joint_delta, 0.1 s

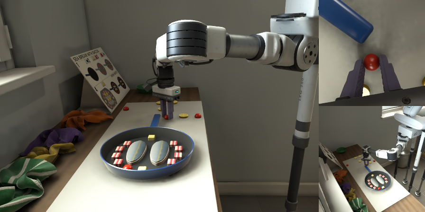R joints -36 100 101 119 86 75 -132, 635 -159 30, 0 0 -100, 77 -63 0, 25. Torso joints 581. Base. Camera 538 806 391, 12 -94 -31, -99 -11 -6

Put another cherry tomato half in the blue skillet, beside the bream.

R477519472509472514505498 B500500500
